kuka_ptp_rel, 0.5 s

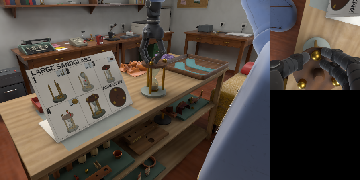R joints 143 32 -118 120 -71 39 162, 609 -134 223, 0 0 -100, 98 19 0, 23, tips 0 -23 177, 15 22 178, -15 22 178. Torso joints 438. Base. Camera 24 578 493, 63 -64 -44, -71 -70 -1

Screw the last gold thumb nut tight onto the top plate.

PTP_REL {A1 2.67, A2 -1.15, A3 -3.34, A4 -0.05, A5 2.87, A6 0.90, A7 -44.22}
GRIP(24.3)
SET_thumb({thumb_x 0.0, thumb_y -0.9, thumb_z -0.2})
